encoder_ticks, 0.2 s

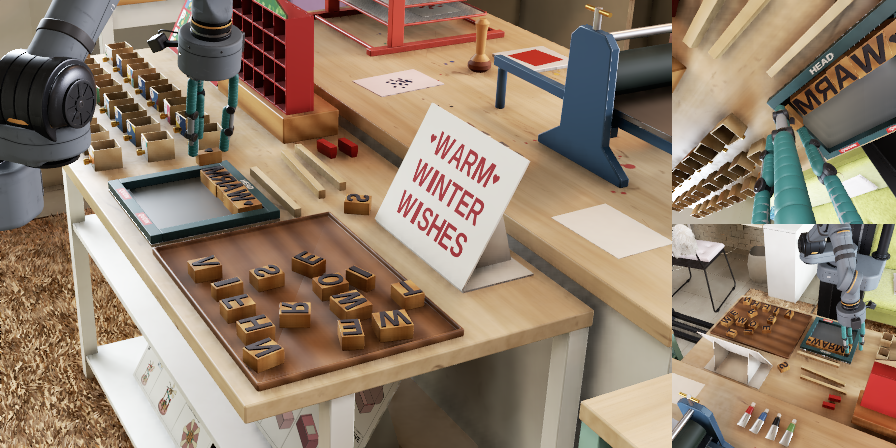R joints 52 -89 40 93 1 49 15, 477 182 66, -1 20 -98, 0 -98 -20, 47. Torso joints 732. Base. Camera -115 -1456 766, 41 80 -44, 89 -45 1
2636,1034,2502,3101,2062,2605,2213,47,732,0,0,2048

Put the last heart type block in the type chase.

2638,1031,2509,3103,2067,2593,2214,38,732,0,0,2048
